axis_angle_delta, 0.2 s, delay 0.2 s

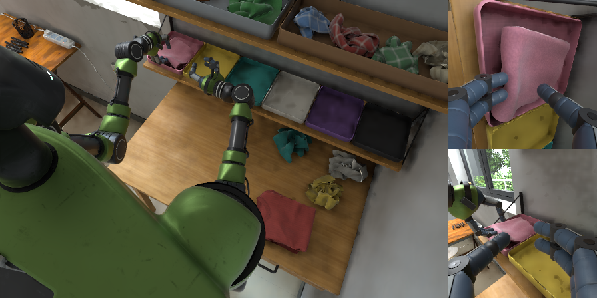R 689 168 1250, 64 76 -10, 76 -65 0, 28, tips 0 -23 146, 12 22 146, -12 22 146. L 749 379 1171, 57 0 -82, 82 -4 57, 35, tips 0 27 145, 12 -25 147, -12 -25 146. Base. Camera 4 -274 2017, 45 22 -86, 46 -89 1

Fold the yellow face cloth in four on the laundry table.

right position: 0.0 0.0 0.0; gripper: 2.8; thumb: 0.0 0.0 0.0; index: 0.0 0.0 0.0; middle: 0.0 0.0 0.0
left position: -2.2 -0.1 2.3; rotation: -0.07 -1.00 0.01 2.0; gripper: 3.5; thumb: 0.0 0.0 0.0; index: 0.0 0.0 0.0; middle: 0.0 -0.1 0.0
base: 0.0 0.0 0.0
